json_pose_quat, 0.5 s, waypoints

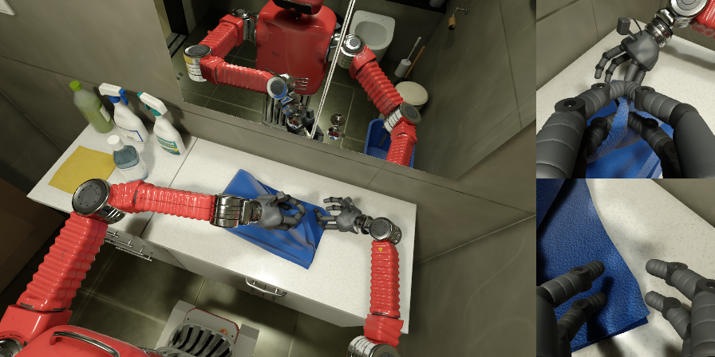R 693 -313 29, 33 72 -62, 88 -47 -8, 39, tips 18 -27 146, 18 27 146, -18 28 146, -18 -28 146. L 583 -223 186, 46 -69 -56, -83 -56 0, 0, tips 18 4 147, 18 -6 148, -18 -9 148, -18 7 148. Camera 257 -206 922, 48 11 -87, 32 -95 5
{"right": {"position": [0.693, -0.313, 0.029], "rotation": [0.256, -0.780, -0.446, -0.356], "gripper": 0.039, "thumb": [0.018, -0.027, 0.146], "index": [0.018, 0.027, 0.146], "middle": [-0.018, 0.028, 0.146], "ring": [-0.018, -0.028, 0.146]}, "left": {"position": [0.583, -0.223, 0.186], "rotation": [0.223, 0.779, -0.415, 0.414], "gripper": 0.000, "thumb": [0.018, 0.004, 0.147], "index": [0.018, -0.006, 0.148], "middle": [-0.018, -0.009, 0.148], "ring": [-0.018, 0.007, 0.148]}}

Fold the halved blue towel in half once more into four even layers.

{"right": {"position": [0.689, -0.310, 0.029], "rotation": [0.254, -0.780, -0.447, -0.356], "gripper": 0.025, "thumb": [0.018, -0.021, 0.147], "index": [0.018, 0.021, 0.146], "middle": [-0.018, 0.021, 0.147], "ring": [-0.018, -0.022, 0.146]}, "left": {"position": [0.583, -0.223, 0.185], "thumb": [0.019, -0.022, 0.131], "index": [0.018, 0.034, 0.119], "middle": [-0.018, 0.032, 0.120], "ring": [-0.018, -0.031, 0.121]}}
